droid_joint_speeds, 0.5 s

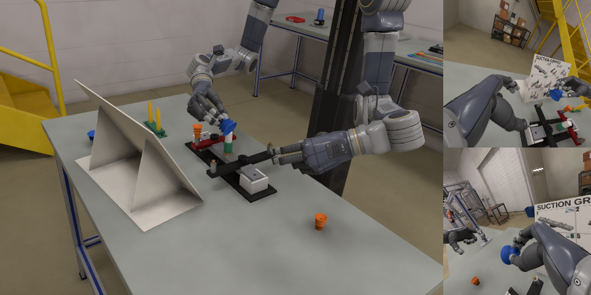R joints 30 18 -55 85 76 -44 -3, 473 84 229, -19 86 -48, 93 31 19, 12, tips 15 30 124, 23 56 124, 6 59 126, -10 43 56, -22 42 51. L joints 71 14 -26 89 71 -95 -7, 423 292 228, 5 -86 -51, -100 -8 5, 70, tips 15 -4 124, 24 -89 125, 6 -89 125, -10 -40 66, -21 -39 60. Torso joints 769. Base. Camera 962 792 635, -50 -71 -50, -83 55 5

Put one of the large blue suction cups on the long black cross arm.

[-0.08, -0.58, 0.05, 0.06, 0.55, 0.48, -0.18, 1.00, 0.000, 0.000, 0.000, 0.000, 0.000, 0.000, 0.000, 0.000, 0.000, 0.000, 0.000, 0.000, 0.000, 0.000, 0.000, -0.16, -0.16, 0.05, -0.35, 0.61, 0.01, 0.04, 0.26, 0.000, 0.000, 0.000, 0.000, 0.000, 0.000, 0.000, 0.000, 0.000, 0.000, 0.000, 0.000, 0.000, 0.000, 0.000, 0.000, 0.000, 0.000, 0.000]
